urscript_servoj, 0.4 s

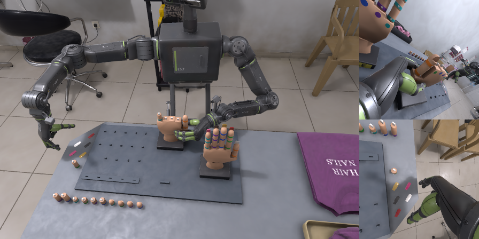R joints 111 74 -111 69 -88 87 -142, 430 -554 85, -38 36 -85, 61 -60 -52, 96, tips 15 -12 123, 24 105 124, 6 102 126, -10 40 66, -21 39 59. L joints 28 35 -49 123 37 -25 93, 410 -58 103, -9 -98 -15, -100 9 -1, 22, tips 15 -29 124, 25 -66 125, 6 -65 125, -11 -43 56, -22 -41 51. Torso joints 330. Base. Camera 1028 -11 871, -66 -4 -75, -2 100 -4
servoj([1.9376, 1.2943, -1.9392, 1.2033, -1.5405, 1.5193, -2.4760]) # right
rq_move(0) # right
set_thumb([0.015, -0.012, 0.123]) # right
set_index([0.024, 0.105, 0.124]) # right
set_middle([0.006, 0.102, 0.126]) # right
set_ring([-0.010, 0.040, 0.066]) # right
set_little([-0.021, 0.039, 0.059]) # right
servoj([0.4800, 0.6050, -0.8622, 2.1390, 0.6479, -0.4435, 1.6154]) # left
rq_move(197) # left
set_thumb([0.015, -0.029, 0.124]) # left
set_index([0.025, -0.066, 0.125]) # left
set_middle([0.006, -0.065, 0.125]) # left
set_ring([-0.011, -0.043, 0.056]) # left
set_little([-0.022, -0.041, 0.051]) # left
set_torso([0.330])
set_base([0.000, 0.000, 0.0000])

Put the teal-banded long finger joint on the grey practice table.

servoj([1.9683, 1.3273, -1.9211, 1.3302, -1.5783, 1.5302, -2.4151]) # right
rq_move(61) # right
set_thumb([0.015, 0.004, 0.124]) # right
set_index([0.024, 0.090, 0.125]) # right
set_middle([0.006, 0.093, 0.126]) # right
set_little([-0.021, 0.039, 0.060]) # right
servoj([0.4786, 0.6045, -0.8662, 2.1353, 0.6474, -0.4436, 1.6126]) # left
rq_move(237) # left
set_thumb([0.016, -0.058, 0.113]) # left
set_index([0.022, -0.049, 0.120]) # left
set_middle([0.006, -0.051, 0.120]) # left
set_base([0.000, 0.000, 0.0001])
